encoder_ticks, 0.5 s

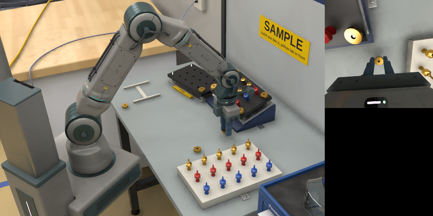R joints 43 30 5 108 -4 42 -3, 435 -307 838, 0 0 -100, -54 -84 0, 25. Torso joints 435. Base. Camera -667 -939 1782, 64 53 -55, 60 -80 -7
2539,2391,2104,3275,2005,2531,2009,25,435,0,0,2048

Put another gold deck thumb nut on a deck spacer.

2521,2322,2236,3294,1948,2595,1708,0,435,0,0,2048
